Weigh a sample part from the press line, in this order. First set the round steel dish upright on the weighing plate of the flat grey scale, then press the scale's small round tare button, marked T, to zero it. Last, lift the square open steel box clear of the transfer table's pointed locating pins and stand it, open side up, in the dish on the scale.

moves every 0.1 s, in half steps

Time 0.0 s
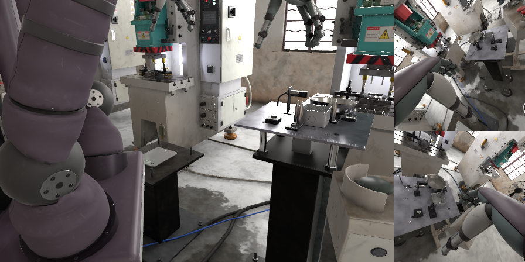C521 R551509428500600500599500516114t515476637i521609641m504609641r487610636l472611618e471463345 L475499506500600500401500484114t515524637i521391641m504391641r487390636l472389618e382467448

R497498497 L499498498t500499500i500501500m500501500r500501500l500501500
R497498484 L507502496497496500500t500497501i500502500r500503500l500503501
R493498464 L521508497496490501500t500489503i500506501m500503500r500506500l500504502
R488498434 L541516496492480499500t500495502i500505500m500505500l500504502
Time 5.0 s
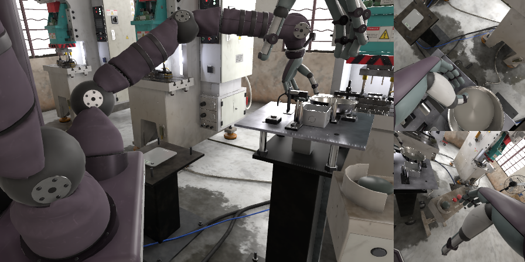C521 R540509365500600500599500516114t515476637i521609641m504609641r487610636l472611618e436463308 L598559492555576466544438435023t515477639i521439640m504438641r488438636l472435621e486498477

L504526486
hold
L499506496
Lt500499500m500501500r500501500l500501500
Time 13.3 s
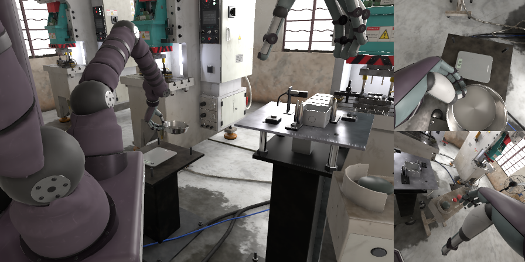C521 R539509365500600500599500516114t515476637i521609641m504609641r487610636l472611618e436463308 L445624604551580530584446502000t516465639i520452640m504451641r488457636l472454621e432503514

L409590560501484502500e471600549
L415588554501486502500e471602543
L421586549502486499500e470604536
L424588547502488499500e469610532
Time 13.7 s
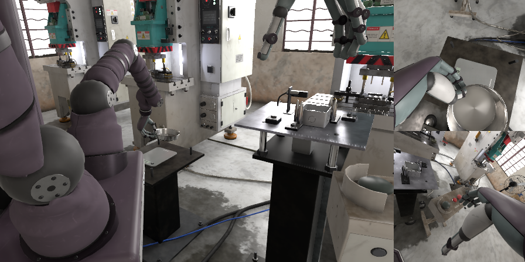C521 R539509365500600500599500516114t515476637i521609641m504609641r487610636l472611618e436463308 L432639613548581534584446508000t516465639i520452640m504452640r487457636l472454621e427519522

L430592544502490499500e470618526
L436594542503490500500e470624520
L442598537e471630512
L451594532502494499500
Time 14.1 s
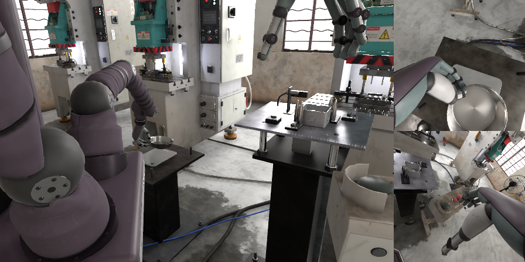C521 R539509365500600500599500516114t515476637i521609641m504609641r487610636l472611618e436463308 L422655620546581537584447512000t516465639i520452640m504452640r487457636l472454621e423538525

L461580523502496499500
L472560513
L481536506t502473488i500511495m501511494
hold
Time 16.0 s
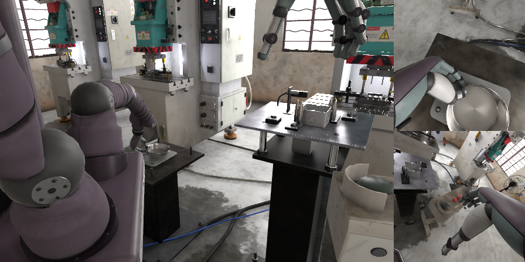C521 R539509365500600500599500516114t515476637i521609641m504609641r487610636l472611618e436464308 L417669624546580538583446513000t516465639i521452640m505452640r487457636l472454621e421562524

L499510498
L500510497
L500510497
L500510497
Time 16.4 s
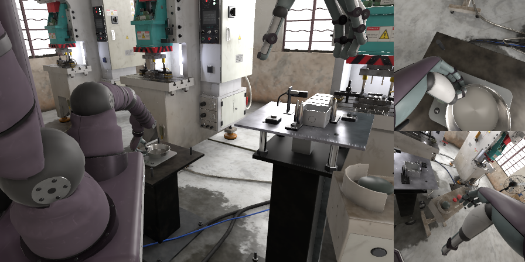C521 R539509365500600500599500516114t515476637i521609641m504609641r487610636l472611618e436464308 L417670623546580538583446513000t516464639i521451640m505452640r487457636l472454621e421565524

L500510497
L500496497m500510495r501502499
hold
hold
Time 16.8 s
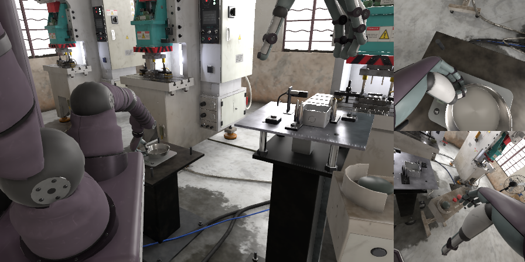C521 R539509365500600500599500516114t515476637i521609641m504609641r487610636l472611618e436464308 L417671623546580538583446512000t516464639i521451640m505452640r488457636l472454621e421565524

hold
hold
hold
L502498499500500500500t501480492i499509496m500507496
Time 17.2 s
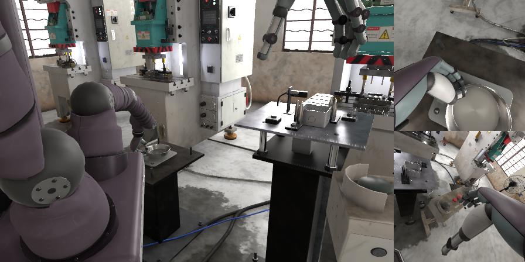C521 R539509365500600500599500516114t515476637i521609641m504609641r487610636l472611618e436464308 L417671623546580538583446513000t516464639i521451640m505452640r488457636l472454621e421565524

Lt500493498i500503499m500503499r500501500
Lt500501500i500499500m500499500r500499500l500499500
Lt500503500i500497500m500497500r500496500l500496500
Lt500505500i500495500m500494500r500496500l500494500
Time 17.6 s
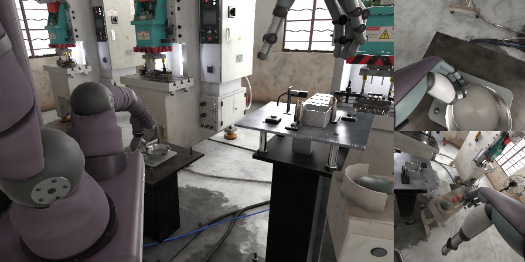C521 R539509365500600500599500516114t515476637i521609641m504609641r487610636l472611618e436464308 L417671623546580538584446513001t516466639i521449640m505451640r488456636l472453621e421566524

Lt499513500i500487500m500491500r500482500l501488500
Lt499511500m499489500r500486500
Lt499507500i500494500r500488500l500493500
Lm499496500l499493500
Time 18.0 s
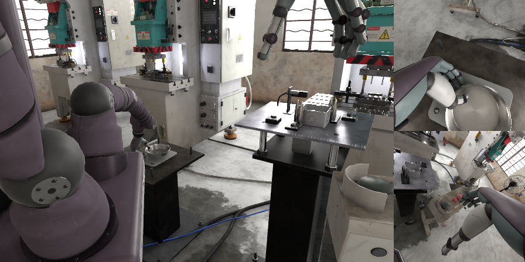C521 R539509365500600500599500516114t515476637i521609641m504609641r487610636l472611618e436464308 L417671623546580538583446513024t515478639i521437640m504439640r488440636l473441621e422566523

hold
L497492497
L490476495500502503500
L484456493499506508500t500506500i500494500m500494500r500493500l500493500
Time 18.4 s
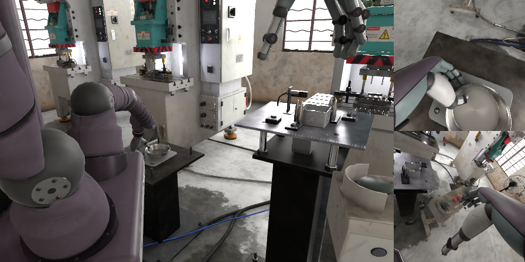C521 R539509365500600500599500516114t515476637i521609641m504609641r487610636l472611618e436464308 L417670623546580538584446513025t515478639i521439640m504438640r488438636l472436621e421564524

L482440489496512517500t500509500i500490500m500490500r500490500l500490500
L487436482492518528500r500491500
L498446476490522535500t500505500
L505458472490526540500
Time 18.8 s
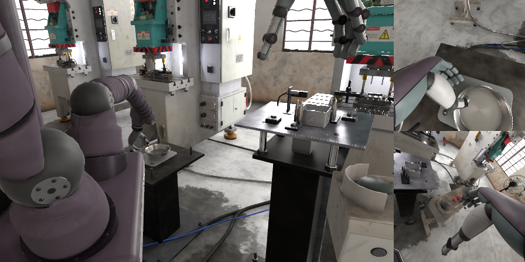C521 R539509365500600500599500516114t515476637i521609641m504609641r487610636l472611618e436464308 L414662621539586532590457507043t515487639i521429640m504429640r488428636l472426621e423551526

L515472469488526542500
L521480469490528543500
L525488468490528543500
L526490469490528543500
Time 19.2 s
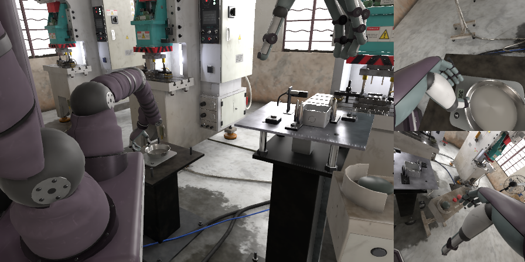C521 R539509365500600500599500516114t515476637i521609641m504609641r487610636l472611618e436464308 L416659616522595522598479494044t515488639i521429640m504428640r488428636l472426621e433545525

L528498468490528543500e562498489
L529504467490528543500
L530514464490528543500
L530524464490528543500
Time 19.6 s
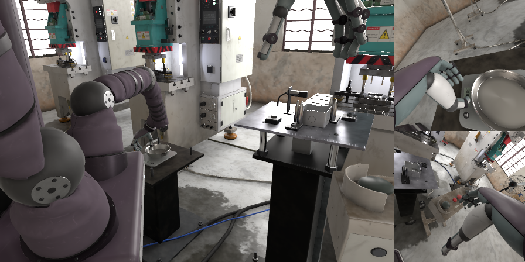C521 R539509365500600500599500516114t515476637i521609641m504609641r487610636l472611618e436464308 L420660610502599514598501480044t515488639i521429640m504428640r488428636l472426621e443546523

L527536464490526540500
L524546464492522536500
L518548469494518529500
L513544473495514522500
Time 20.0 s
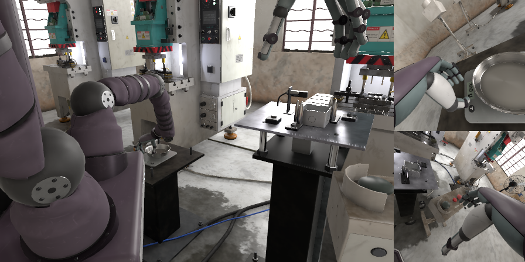C521 R539509365500600500599500516114t515476637i521609641m504609641r487610636l472611618e436464308 L423666605483598510592519467044t515488639i521429640m504428640r488428636l472426621e452553520

L506530482
hold
hold
hold
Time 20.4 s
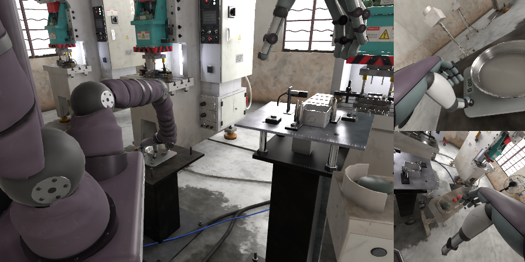C521 R539509365500600500599500516114t515476637i521609641m504609641r487610636l472611618e436464308 L423670603478597510590524463044t515488639i521429640m504428640r488428636l472426621e454557519

hold
L499498498
hold
L500500497
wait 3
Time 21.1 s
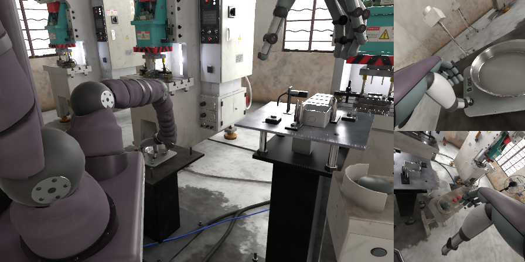C521 R539509365500600500599500516114t515476637i521609641m504609641r487610636l472611618e436464308 L424671602478597510590524463044t515488639i521429640m504428640r488428636l472426621e454557519

hold
L499500498
L500504500
L498508501
L498512501
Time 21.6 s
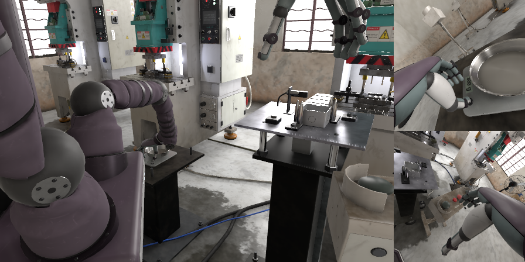C521 R539509365500600500599500516114t515476637i521609641m504609641r487610636l472611618e436464308 L424672603478597509590524463044t515488639i521429640m504428640r488428636l472426621e454559519

L498512501
L500512500
L500510500
L500510497
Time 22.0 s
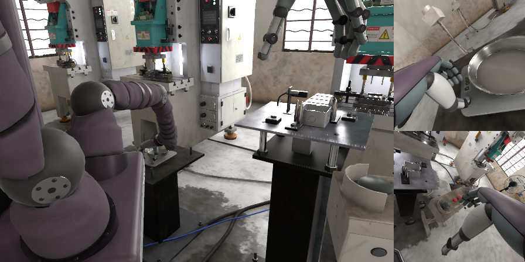C521 R539509365500600500599500516114t515476637i521609641m504609641r487610636l472611618e436464308 L423674603478597510590524463044t515487639i521429640m504428640r488428636l472426621e453561519

L500512497
L499498498
Lt501501501
hold
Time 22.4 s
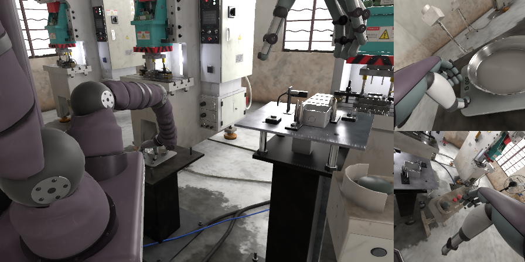C521 R539509365500600500599500516114t515476637i521609641m504609641r487610636l472611618e436464308 L424673603478597510590524463044t514487639i521429640m504428640r488428636l472426621e453561519

Lt501501501
hold
Lt501501500
L500496497
L506478492
L512456487t501501500
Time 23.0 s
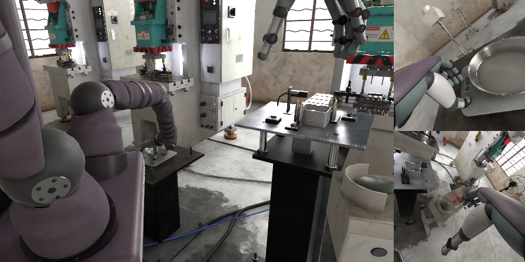C521 R539509365500600500599500516114t515476637i521609641m504609641r487610636l472611618e436464308 L424672603478597509590524463044t515488640i521429640m504428640r488428636l472426621e454560519

L518428482
L520410477
L520414477t499500500
L516430481
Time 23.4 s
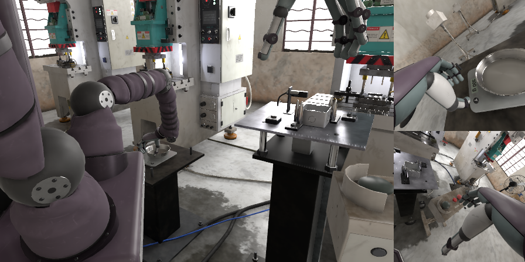C521 R540509365500600500599500516114t515476637i521609641m504609641r487610636l472611618e436464308 L428659599478597510590524463044t515488640i521429640m504428640r488428636l472426621e460544518

L508456488
L502476493
hold
hold
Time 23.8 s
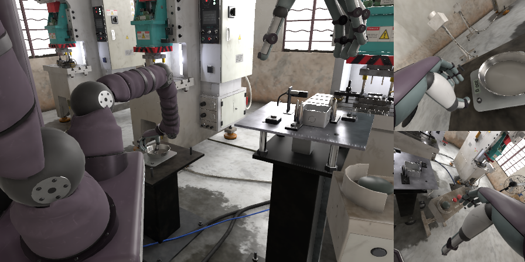C521 R539509365500600500599500516114t515476637i521609641m504609641r487610636l472611618e436464308 L428656599478597510590524463044t515488640i521429640m504428640r488428636l472426621e460541517

hold
hold
hold
Lt500503501i500494502m500498501r500501500
Lt500515502i501482503m500488502r501515493l500507498
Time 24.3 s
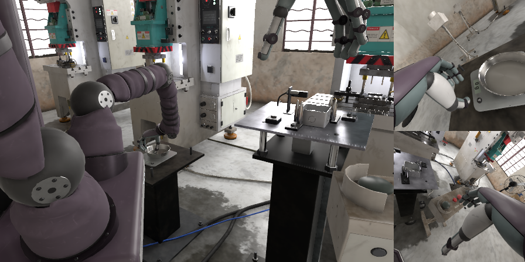C521 R539509365500600500599500516114t515476637i521609641m504609641r487610636l472611618e436464308 L428656599478597510590524463049t515490640i521425642m504427641r488429636l472426621e460541517

Lt501525501i502471501m501475502r502535471l500528487
Lt501527498i502470498m502473501r503537450l503542465
Lt500522495i501480497m502474498r502523449l505533451
Ll505514459
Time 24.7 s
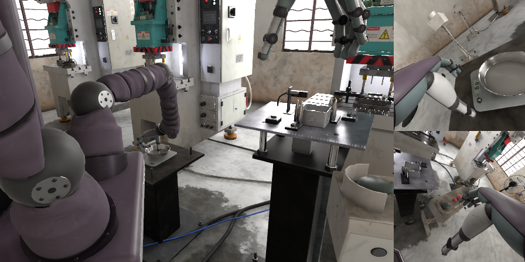C521 R539509365500600500599500516114t515476637i521609641m504609641r487610636l472611618e436464308 L428656599478597510590524463108t515518639i524393641m506398642r490468587l475468586e460541517

Lt500506498r501501488l502501478
Lr500500493l501499492
Lr500499495
L505492493500502500500t500490502i500506500m500511500
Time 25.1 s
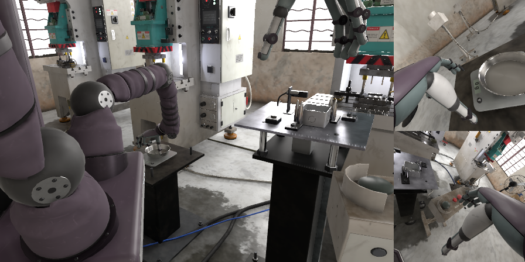C521 R539509365500600500599500516114t515476637i521609641m504609641r487610636l472611618e436464308 L428656599478597510590524463114t515525637i523391640m506390641r491468571l477469563e460541517

L517478483497506500500e509468492
L534462466497512500500i500506501m500505500e523442483
L552442450497518500500t500497501i500502501m501500500e535414470
L567428434497524500500t500500501i500504500m500501500e543394455
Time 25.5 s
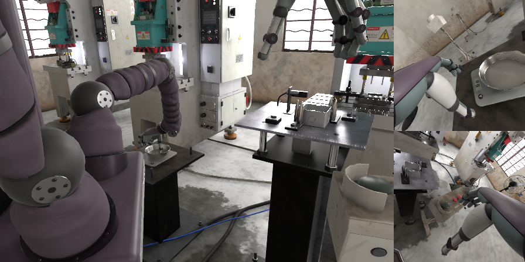C521 R539509365500600500599500516114t515476637i521609641m504609641r487610636l472611618e436463308 L434650594478597510587524457101t515515640i523398641m507399641r491468570l477469563e465530513

L578416425496528498500
L583412418496530498500
L585410414495530497500
L585410414493530498500t500500499
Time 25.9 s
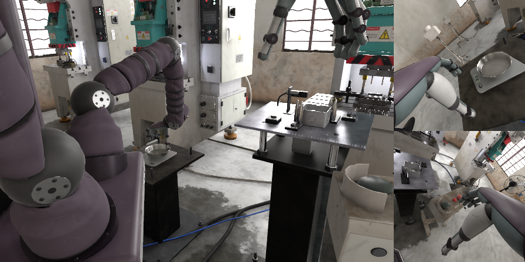C521 R540509365500600500599500516114t515476637i521609641m504609641r487610636l472611618e436464308 L445639583481597511580522445099t515515640i523401640m506401641r491468570l477469563e470515505

L585408414493530498500
L583408416494530500500
L583406416496530498500
L584408417496530498500
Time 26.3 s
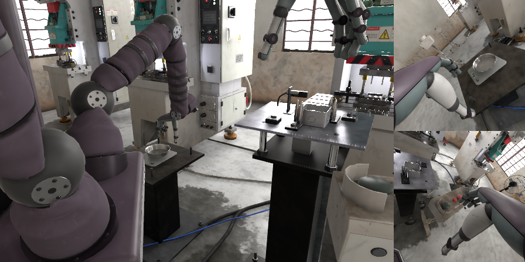C521 R540509365500600500599500516114t515476637i521609641m504609641r487610636l472611618e436464308 L459624570483598511570520432099t515515639i523401640m506401641r491468570l477469563e471498494

L584408417494532500500
L584408417494532500500
L584408417493532498500
L583408416493530498500
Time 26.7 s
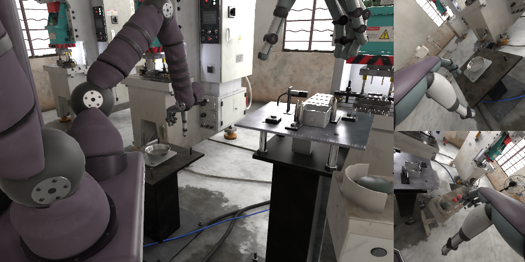C521 R540509365500600500599500516114t515476637i521609641m504609641r487610636l472611618e436464308 L475608556486598512556517419099t515515639i523401640m506401641r491468570l477469563e462481482

L583408416493530498500
L583408416494530500500
L586408416496532498500
L586408416496532498500
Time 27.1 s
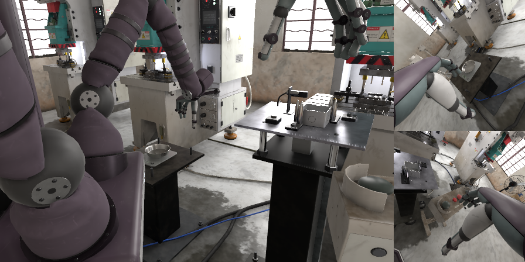C521 R540509365500600500599500516114t515476637i521609641m504609641r487610636l472611618e436464308 L486596545488599511543515411099t515515639i523401640m506401641r491468570l477469563e455473477

L586408416496532498500
L584408417494530500500
L586408419494530500500
L586408419494530500500
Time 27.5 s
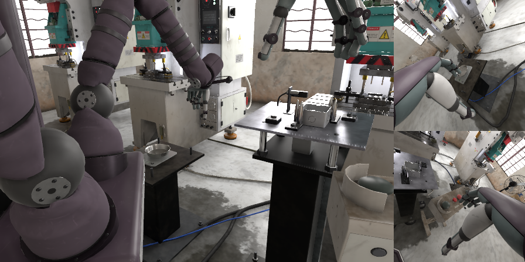C521 R540509365500600500599500516114t515476637i521609641m504609641r487610636l472611618e436464308 L500582532491599511528513405099t515515639i523401640m506401641r491468570l477469563e447468472

L587410417494532500500
L587410414493532498500
L589412413494532500500
L589414413495532497500
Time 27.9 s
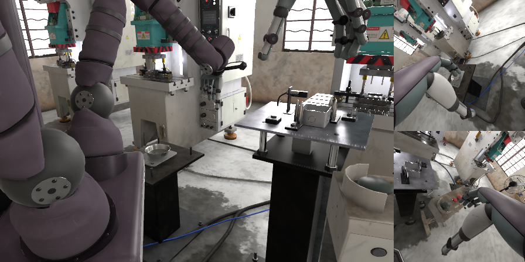C521 R540509365500600500599500516114t515476637i521609641m504609641r487610636l472611618e436464308 L515568519493599509511510401099t515515639i523401640m506401641r491468570l477469563e442465469

L590418412496532498500
L590420412496532498500
L592420411494532500500
L593424409494532500500
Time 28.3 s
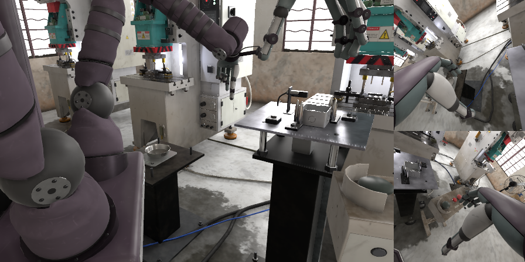C521 R540509365500600500599500516114t515476637i521609641m504609641r487610636l472611618e436464308 L529555505495600508494507400099t515515639i523401640m506401641r491468570l477469563e442464466

L595428405493532498500
L596434407495532497500
L597440404495532497500
L600448401496532498500
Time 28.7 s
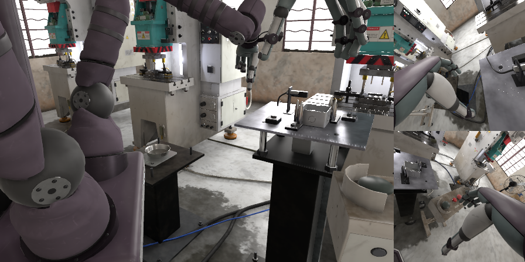C521 R540509365500600500599500516114t515476637i521609641m504609641r487610636l472611618e436464308 L545545491497600505477504403099t515515639i523401640m506401641r491468570l477469563e448465462

L604458400496532498500
L606466399494532500500
L607474398495532497500
L607482400495530497500
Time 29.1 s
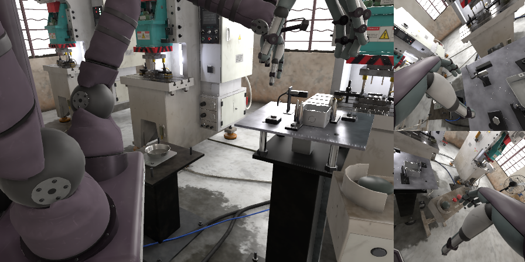C521 R540509365500600500599500516114t515476637i521609641m504609641r487610636l472611618e436464308 L562539475498600503460502408099t515515639i523401640m506401641r491468570l477469563e458467457

L605490402495530497500
L601500406496526498500
L593510412496522498500
L578518425497516497500e567540471
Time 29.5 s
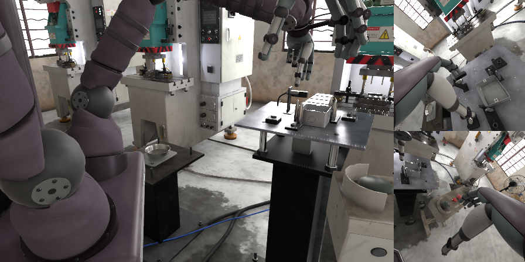C521 R540509365500600500599500516114t515476637i521609641m504609641r487610636l472611618e436464308 L578538460499600501447500415099t515515639i523401640m506401641r491468570l477469563e470472450

L558524445497512497500
L535522464
L518514482
hold
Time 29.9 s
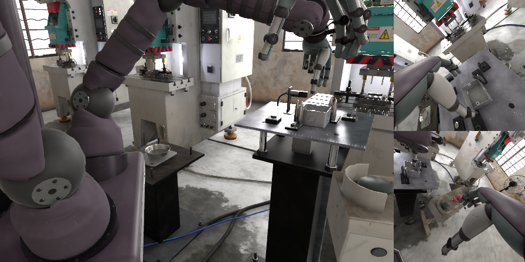C521 R540509365500600500599500516114t515476637i521609641m504609641r487610636l472611618e436464308 L586542452500600500443500418099t515515639i523401640m506401641r491468570l477469563e477477447

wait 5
L497498503
hold
hold
L494518502
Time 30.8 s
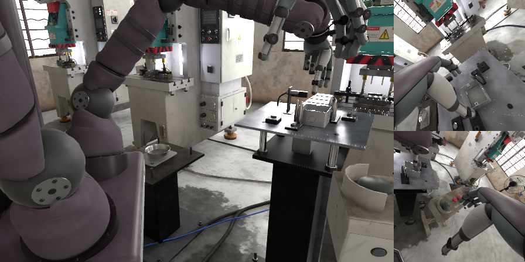C521 R540509365500600500599500516114t515476637i521609641m504609641r487610636l472611618e436464308 L587542452500600500443500418099t515515639i523401640m506401641r491468570l477469563e477477447

L493536504
L491554502
L493562501
L494564500
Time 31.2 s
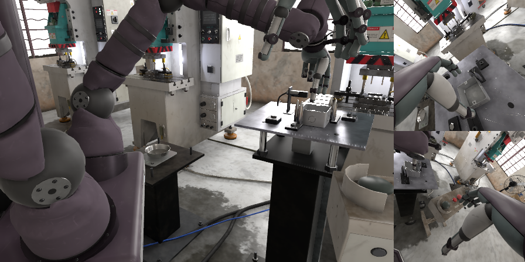C521 R540509365500600500599500516114t515476637i521609641m504609641r487610636l472611618e436464308 L586549452500600500443500418099t515515639i523401640m506401641r491468570l477469563e478477448

L497562500
L497558500
L497548500
L496532501
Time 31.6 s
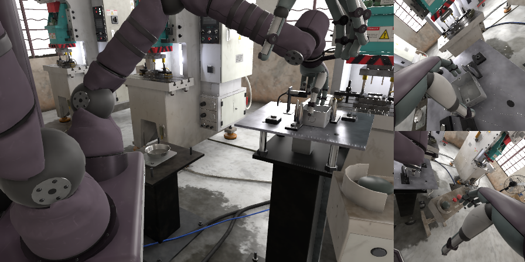C521 R540509365500600500599500516114t515476637i521609641m504609641r487610636l472611618e436464308 L586559452500600500443500418099t515515639i523401640m506401641r491468570l477469563e479478447

hold
hold
Lt500492500i500506500m500506500
Lt500486500i500512500m500512500
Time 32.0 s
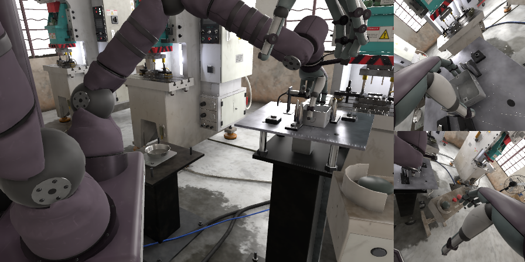C521 R540509365500600500599500516114t515476637i521609641m504609641r487610636l472611618e436464308 L585561452500600500443500418096t515513639i523402640m506402641r491468570l477469563e480479447

Lt500486500i500512500m500512500
Lt500487500i500512500m500512500
Lt500500501i500505500m500506500
Lt500496501i500501500m500501500r500500499l500500499
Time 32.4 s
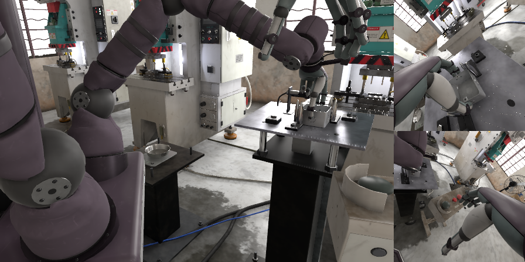C521 R540509365500600500599500516114t515476637i521609641m504609641r487610636l472611618e436464308 L585561452500600500443500418072t515501639i523414641m506414641r491468570l477469563e480479447

Lt500487501i500504500m500503499r500500496l500500497
Lt501477499i500507499m500506498
Lt501480499m500508498r500500496l500499497
L498500501t501480499i499511499m500511498r500499496l500499497
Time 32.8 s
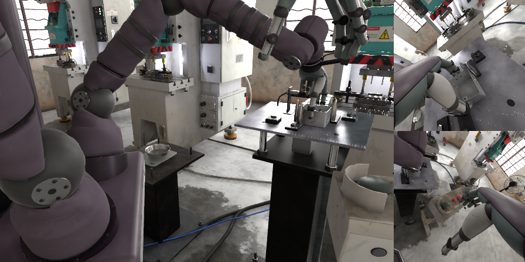C521 R540509365500600500599500516114t515476637i521609641m504609641r487610636l472611618e436464308 L585561452500600500443500418070t515498640i524413640m506413640r491468566l477468560e480479447

Lt501482499i499512499m500512498l500499497
Lr500499497l500499497
Lt501481499r500499497l500499497
hold
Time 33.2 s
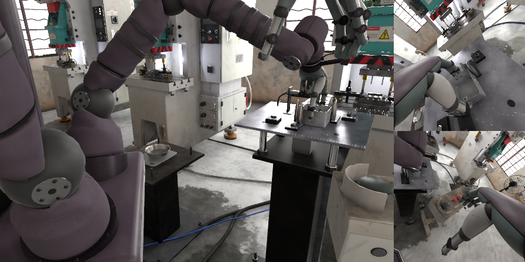C521 R540509365500600500599500516114t515476637i521609641m504609641r487610636l472611618e436464308 L586561452500600500443500418070t515499640i524414640m506414640r491466562l477467556e480479447

Lm500510498r500499497l500499497
hold
Lr500499497l500499498
hold
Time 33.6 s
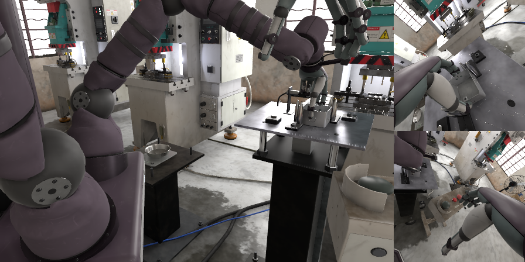C521 R540509365500600500599500516114t515476637i521609641m504609641r487610636l472611618e436464308 L586561452500600500443500418069t515499640i524414640m507414640r491465559l477466553e480479447

L499500498r500498499l500499499
hold
hold
L499476498
L499452498
